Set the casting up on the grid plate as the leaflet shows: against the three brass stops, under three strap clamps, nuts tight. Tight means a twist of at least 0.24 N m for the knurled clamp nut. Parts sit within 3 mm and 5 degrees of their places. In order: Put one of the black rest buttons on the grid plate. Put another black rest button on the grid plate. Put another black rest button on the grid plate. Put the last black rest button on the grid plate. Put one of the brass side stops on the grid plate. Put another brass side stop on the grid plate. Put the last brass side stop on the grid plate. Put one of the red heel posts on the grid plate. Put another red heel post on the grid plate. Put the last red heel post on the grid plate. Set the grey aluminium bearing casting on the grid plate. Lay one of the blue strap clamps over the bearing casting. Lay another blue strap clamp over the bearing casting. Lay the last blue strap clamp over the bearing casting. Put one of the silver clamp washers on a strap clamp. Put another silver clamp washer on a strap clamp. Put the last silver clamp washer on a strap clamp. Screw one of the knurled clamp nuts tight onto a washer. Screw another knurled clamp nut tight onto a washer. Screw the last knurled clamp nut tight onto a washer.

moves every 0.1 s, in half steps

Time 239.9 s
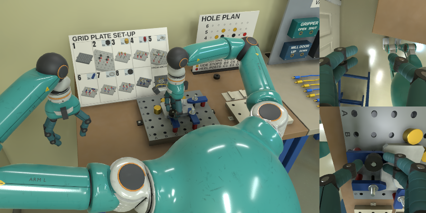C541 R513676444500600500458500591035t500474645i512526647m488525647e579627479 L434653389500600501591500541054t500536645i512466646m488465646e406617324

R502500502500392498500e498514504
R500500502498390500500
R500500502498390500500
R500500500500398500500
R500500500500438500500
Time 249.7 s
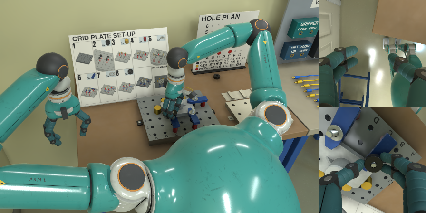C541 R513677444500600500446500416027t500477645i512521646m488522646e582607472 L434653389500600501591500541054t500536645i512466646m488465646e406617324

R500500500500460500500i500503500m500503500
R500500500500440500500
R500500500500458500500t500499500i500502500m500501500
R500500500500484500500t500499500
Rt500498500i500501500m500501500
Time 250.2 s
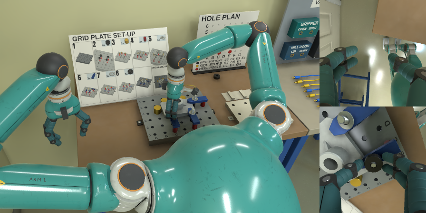C541 R513677445500600500476500403032t500475645i512524646m488525646e582609473 L434653389500600501591500541054t500536645i512466646m488465646e406617324

Ri500501500
Rt500504500i500496500m500496500
R500500502500502500500i500495500
Rt500505500m500495500
Rt500505500i500495500m500495500
R500500500500502500500t500510497i500492498m500492498
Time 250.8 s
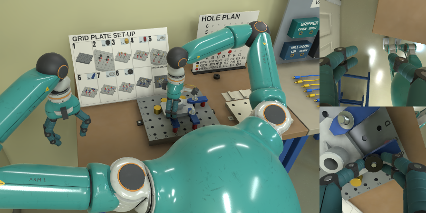C541 R513677445500600500476500403027t500478646i512521647m488522647e582609473 L434653389500600501591500541054t500536645i512466646m488465646e406617324

Rt500520491i500484494m500484494
R500502500500510500500t500529485i500478490m500478490e500492496
R500500500500550500500m500478491e500484492
R500498500500584500500t500528486i500477491m500477491
R498498500502564502500i500479492m500476491
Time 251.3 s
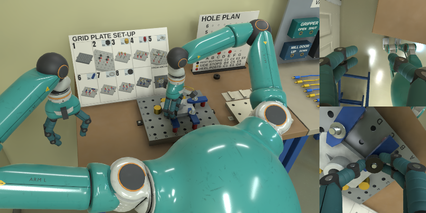C541 R514677444500600500445500417022t500480645i512518646m488521646e583607472 L434652389500600501591500541054t500536645i512466646m488465646e406617324

hold
R496498502500506500500
hold
Rt500521491i500485495m500481494
R496498502500504502500t500507497i500495498m500493498
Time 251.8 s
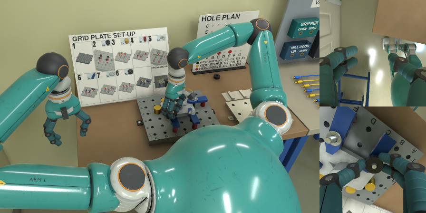C541 R514677444500600500437500423023t500480645i512518646m488522646e583606471 L434652389500600501591500541054t500536645i512466646m488465646e406617324

Rt500499500i500501500m500501500
Rt500498500i500502500m500502500
Rt500497500i500503500m500503500
Rt500497500i500504500m500504500
R498496502t500494500i500507500m500504500
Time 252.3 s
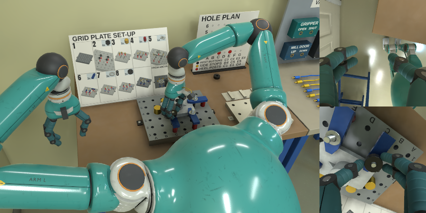C541 R513677444500600500435500424030t500476645i512522646m488525647e583606471 L434653389500600501591500541054t500536645i512466646m488465646e406617324

R500480500i500507500
R500466504500494500500i500505500
R504464522502470500500i500502500
R505470544506446500500
R507482558508430498500
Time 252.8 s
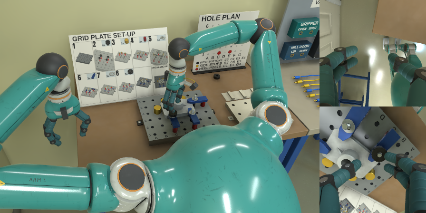C541 R513669450499600502453501412040t500471645i512528646m488528647e586606471 L434653389500600501591500541054t500536645i512466646m488465646e406617324

R509492564508422498500e522514504
R509498564508418496500
R511498564510416496500
R511500564510418496500
R513500566510418494500
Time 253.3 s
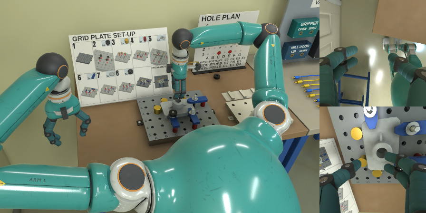C541 R516668468497600509527509404040t500471645i512528646m488528647e592611473 L434653389500600501591500541054t500536645i512466646m488465646e406617324

R513500564510418492500e518512502
R513500564510418490500e520508500
R515500564510418490500
R517502564510418488500
R517500562512418488500
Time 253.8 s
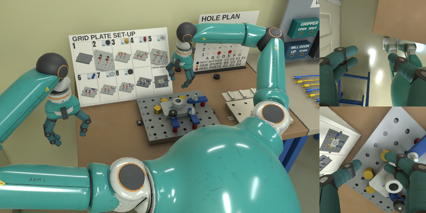C541 R519668486496599516587511452040t500471645i512528646m488528647e597615474 L434653389500600501591500541054t500536645i512466646m488465646e406617324

R517500562512418488500
R519500564512420486500
R519502564512420484500e514506498
R519502566512418482500e512504498
R519500570512424482500e510508500
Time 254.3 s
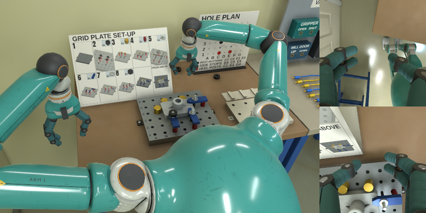C541 R524668504494597524596499528040t500471645i512528646m488528647e601618474 L434652389500600501591500541054t500536645i512466646m488465646e406617324

R518500582514450490500e506510502
R516502594514478498500e500512504
R508510600514494500500e488516508
R496518598512498502500e472514511
R486532592512500502500e460518515
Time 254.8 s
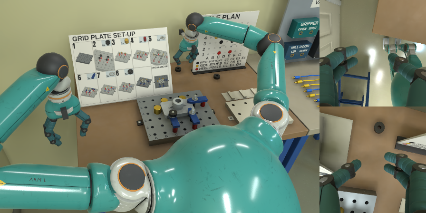C541 R526670530491594533587491549040t500471645i512528646m488528647e599621476 L434652389500600501591500541054t500536645i512466646m488465646e406617324

R478548582512500502500
R479562562510500502500
R483566542
R490556522
R494540506
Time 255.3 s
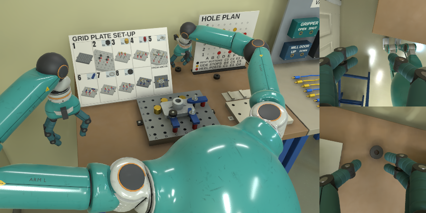C541 R522685545490592538587489548040t500471645i512528646m488528647e590630479 L434653389500600501591500541054t500536645i512466646m488465646e406617324

R498520500
R500506500502500500500
hold
hold
Rt500503500i500496500m500495500
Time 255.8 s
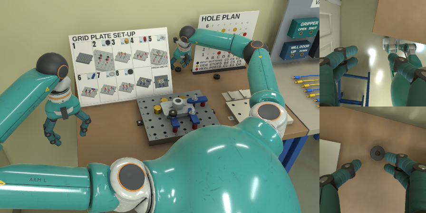C541 R522688545490591540587489548040t500471645i512528646m488528647e590631479 L434653389500600501591500541054t500536645i512466646m488465646e406617324

Rt500504500
Ri500495500m500495500
Rt500504500i500496500m500495500
Rt500504500i500496500m500495500
Rt500504501i500496501m500495500
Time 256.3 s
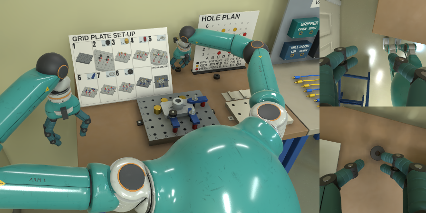C541 R522688545490591540587489548027t500477645i512522646m488520647e590631479 L434653389500600501591500541054t500536645i512466646m488465646e406617324

Rt500504501i500496501m500495500
Rt500504500i500495500m500495500
Rt500506500i500494500m500495500
Rt500506500i500494500m500494500
Rt500505500i500494500m500494500
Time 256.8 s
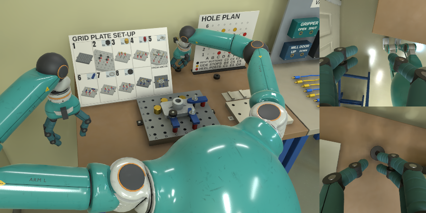C541 R522688545490591540587489548012t500484646i512515647m488513647e590631479 L434653389500600501591500541054t500536645i512466646m488465646e406617324

Rt500505500i500494500
Rt500504499i500497499m500497499
Rt500510496i500492497m500493497
Rt500502499i500497499m500498499
Rt500505498i500495498m500495498
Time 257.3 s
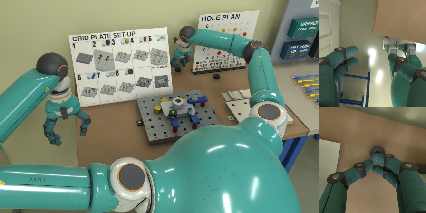C541 R522688545490591540587489548000t500492643i512507645m488506645e590631479 L434653389500600501591500541054t500536645i512466646m488465646e406617324

Rt500496502i500503501m500503501
Rt500501500i500499500m500499500
Rt500497502i500503502m500504502
hold
R496502508i500502501
R494506518
R492508522
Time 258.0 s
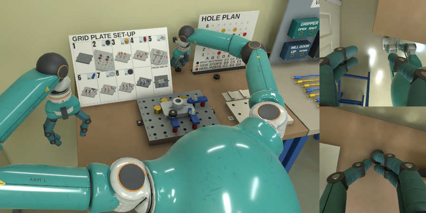C541 R521689548490591539587489548003t500489645i512510647m488509647e588631480 L434653389500600501591500541054t500536645i512466646m488465646e406617324

R492508522
R492510520
R496514518
R496518512
R498518506
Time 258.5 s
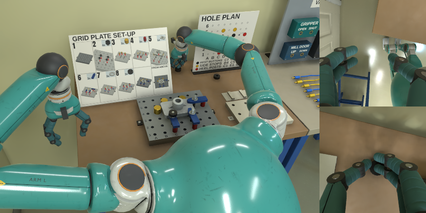C541 R519692552490591540587489548003t500489645i512510647m488509646e583634480 L434652389500600501591500541054t500536645i512466646m488465646e406617324

hold
R500510500
hold
hold
R502510486
R507510472
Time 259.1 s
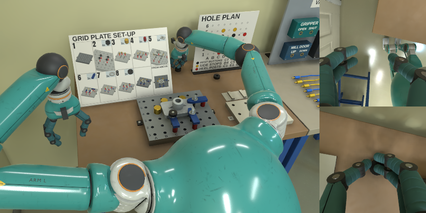C541 R519692551490591540587489548003t500489645i512510647m488509646e584634480 L434653389500600501591500541054t500536645i512466646m488465646e406617324

R511510464m500501501
R511510460
R513510460
R513510460
R511510460
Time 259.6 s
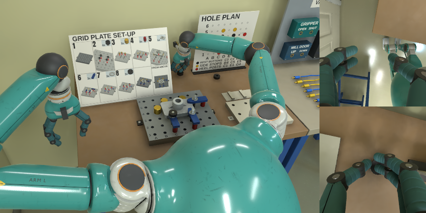C541 R522692542490591540587488548003t500489645i512510647m488510647e592632479 L434653389500600501591500541054t500536645i512466646m488465646e406617324

R511510460
R513510460
R513510460
R511510460
R511510460m500499501
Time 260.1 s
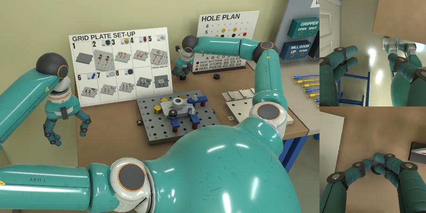C541 R524692532490591540587488548003t500489645i512510647m488510647e599630478 L434653389500600501591500541054t500536645i512466646m488465646e406617324

R511510460
R511510460e520490492
R511512464
R511512468m500499500
R508512480
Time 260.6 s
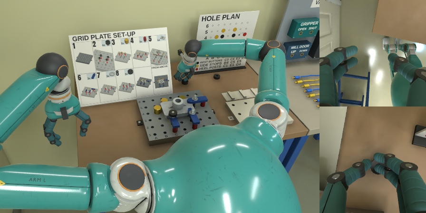C541 R527692523490591541587488548003t500489645i512510647m488510647e604628476 L434653389500600501591500541054t500536645i512466646m488465646e406617324

Rm500499500
Rm500499500
hold
R502508496t500496500i500504500m500503500
R502494496498496498500t500488500i500512500m500514500
R502478496496486494500t500480500i500520500m500525499
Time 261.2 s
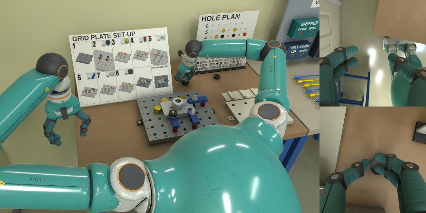C541 R527692522490591539586488549010t500486646i512513647m488512647e604628476 L434653389500600501591500541054t500536645i512466646m488465646e406617324

R502472500494464484500
R504482500491440474500m500511500
R504492500489426472500
R504496500489420472500m500499501
R506498500489418472500
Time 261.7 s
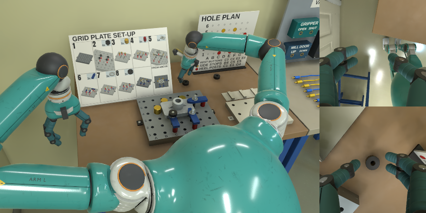C541 R528687521492595529551479584044t500469646i512530647m488531646e602627476 L434652389500600501591500541054t500536645i512466646m488465646e406617324

R506498500487418476500m500499500e484498504
R504500500486418480500
R504500500486418482500
R506500500486416484500
R506498500484416486500
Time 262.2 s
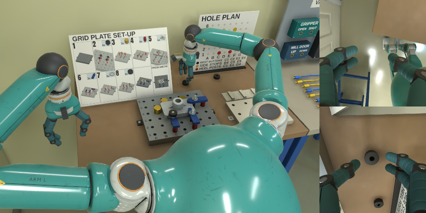C541 R530687521496599511465488593044t500469646i512530647m488530647e598628477 L434653389500600501591500541054t500536645i512466646m488465646e406617324

R506500500484422490500
R504502500486430494500e480502504
R502508500492450496500
R502510500496472498500
R502508500498488498500
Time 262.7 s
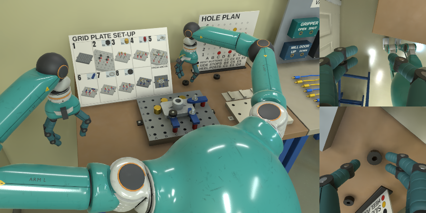C541 R531688521499600500421499562044t500469646i512530647m488530647e594629478 L434653389500600501591500541054t500536645i512466646m488465646e406617324

hold
hold
R500510504
R500522508
R500536506
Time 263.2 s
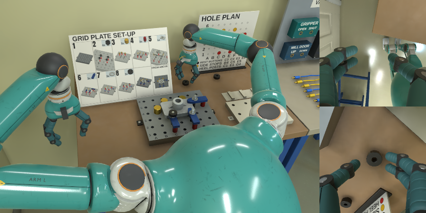C541 R531691522500600500420500560044t500469646i512530647m488530647e593630479 L434652389500600501591500541054t500536645i512466646m488465646e406617324

R502542502
R502530500
hold
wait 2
Rt500505500i500495500m500495500
hold
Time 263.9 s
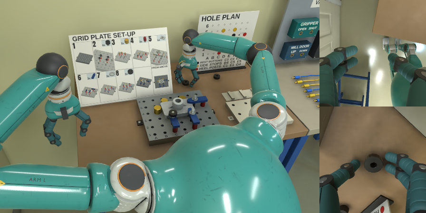C541 R531696522499600501420499561043t500469646i512529646m488530646e594633479 L434653389500600501591500541054t500536645i512466646m488465646e406617324

Rt500505500
Rt500505500i500495500m500495500
R500504500t500505500i500495500m500495500
Rt500505500
Rt500505500i500496500m500495500
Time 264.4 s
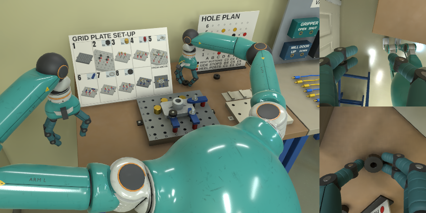C541 R531696522500600500420500561028t500477646i512522646m488522646e593633479 L434653389500600501591500541054t500536645i512466646m488465646e406617324

Rt500505500i500496500m500495500
Rt500501500i500496500m500501500
R500502500t500505498i500497499m500497499
Rt500513495i500492497m500491497
R502498500t500521492i500486495m500484495
R502494500t500522491i500484494m500483494
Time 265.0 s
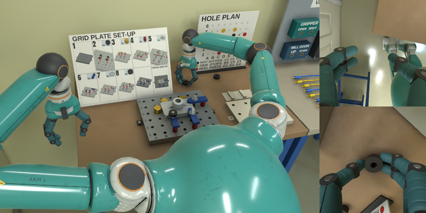C541 R531696522500600500420500561024t500479645i512521646m488521646e593633479 L434653389500600501591500541054t500536645i512466646m488465646e406617324

R500486500m500483494
R500480500i500483494
R500478500
R500482500
hold
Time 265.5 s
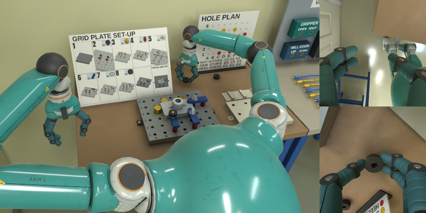C541 R531692522500600500420500561023t500480645i512521646m488521646e593631479 L434652389500600501591500541054t500536645i512466646m488465646e406617324

hold
hold
R500480498
R500458494500498500500
R498436480500492500500
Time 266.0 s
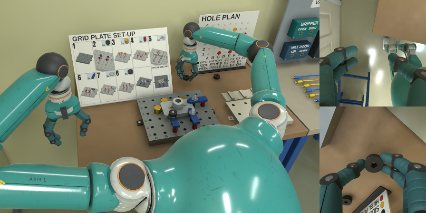C541 R531687521500600500420500560023t500480645i512521646m488521646e594629478 L434653389500600501591500541054t500536645i512466646m488465646e406617324

R499426462500486500500e518482492
R499432438500478500500
R502448420498470500500
R500464406498466500500
R500480400498464500500
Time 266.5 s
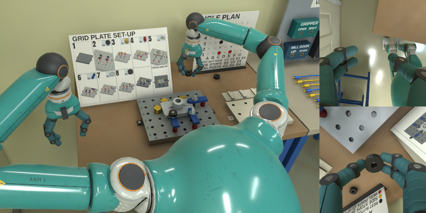C541 R531671503499600501408499540023t500480645i512521646m488521646e601624476 L434653389500600501591500541054t500536645i512466646m488465646e406617324

R498490398498462500500
R498496396498462500500
R500500396498462500500
R500502396498462500500
R498500396498462500500
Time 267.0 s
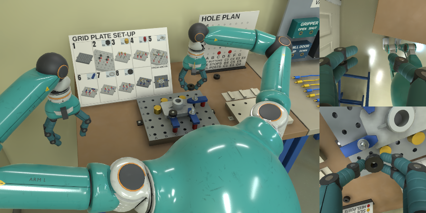C541 R532670475499600501400499505023t500480645i512521646m488520646e607623473 L434653389500600501591500541054t500536645i512466646m488465646e406617324

R498500398498464500500e494488498
R498500402498466500500e488486500
R500500414498468498500e484490504
R499504440498478500500
R499508466498488500500
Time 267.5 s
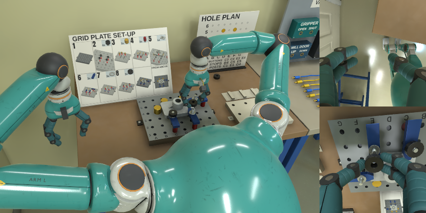C541 R532670451500600501403500476023t500480645i512521646m488520646e604620474 L434653389500600501591500541054t500536645i512466646m488465646e406617324

R500504486498494500500
R500502496
R500500500498500500500
hold
hold
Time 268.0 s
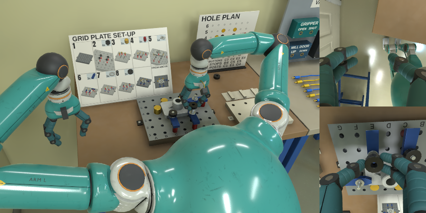C541 R532671449500600500404500473023t500480645i512521646m488520646e603620474 L434653389500600501591500541054t500536645i512466646m488465646e406617324

R500504502
R502508502
hold
hold
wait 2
R500500500
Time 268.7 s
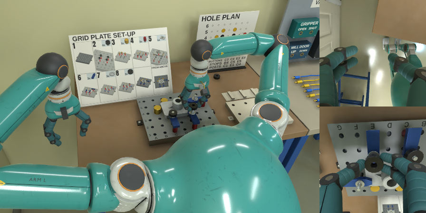C541 R532672450500600500404500473023t500480645i512521646m488520646e604621474 L434653389500600501591500541054t500536645i512466646m488465646e406617324

R500504500
R502510500
hold
R500502500
hold
hold
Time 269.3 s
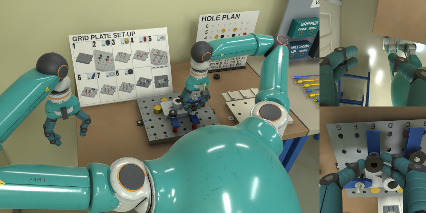C541 R533673450500600500404500473023t500480645i512521646m488520646e604621474 L434653389500600501591500541054t500536645i512466646m488465646e406617324

R500506500
R500510500
R500510500
R500508500
hold
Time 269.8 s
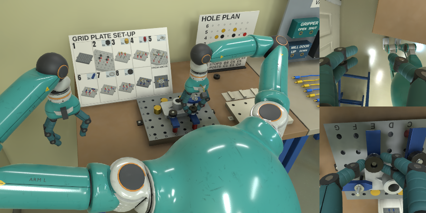C541 R532676450500600500404500474023t500480645i512521646m488520646e604622474 L434653389500600501591500541054t500536645i512466646m488465646e406617324

R500502500
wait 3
R500502500
hold
hold
R500502500500548500500t500525488i500479492m500479492
R500502498500596498500t500527487i500477491m500478491e502484496
R500502498502612498500
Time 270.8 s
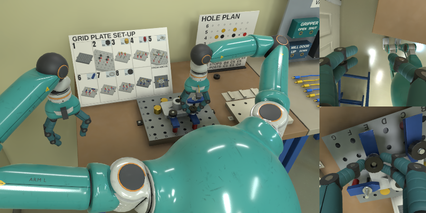C541 R532676450500600499400500508023t500480645i512520646m488520646e604621474 L434652389500600501591500541054t500536645i512466646m488465646e406617324

R500502498502614500500m500478491
R498500500500614500500e502488496
R498500500500614500500
R498502500502614500500
R498502500500614500500e500484494
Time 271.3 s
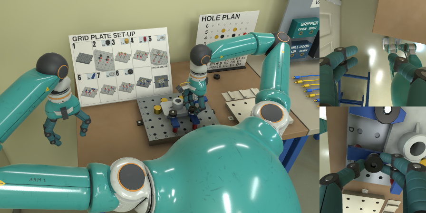C541 R532676449500600500460500592023t500480645i512520646m488520646e604618473 L434653389500600501591500541054t500536645i512466646m488465646e406617324

R498500500500614500500
R498500500500614500500
R498500500502614500500e502488496
R498500502502614500500
R498500502500612500500e500486494
